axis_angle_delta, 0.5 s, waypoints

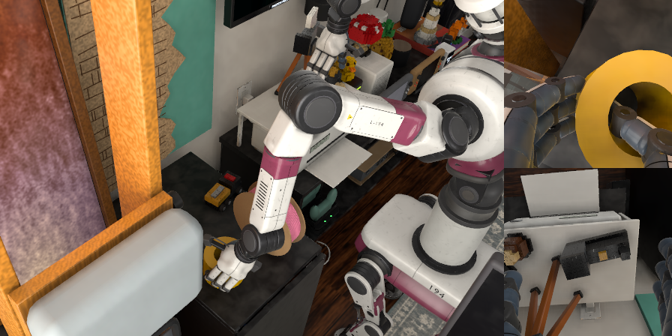R 527 61 325, 0 0 -100, 0 100 0, 126, tips 0 -75 145, 23 74 147, 0 74 147, -23 74 147. L 379 643 82, 41 11 -90, 39 -92 7, 20, tips 0 20 144, 23 -11 146, 0 -17 146, -23 -16 146. Camera -121 1204 1206, 43 -56 -71, -74 -67 8

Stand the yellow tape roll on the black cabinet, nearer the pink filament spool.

right position: 0.0 0.0 0.0
left position: 0.0 0.0 -1.9; rotation: -0.95 -0.11 0.28 0.1; gripper: 0.5; thumb: 0.0 -2.8 -1.3; index: 0.0 1.5 -0.6; middle: 0.0 1.5 -0.6; ring: 0.0 1.6 -0.6
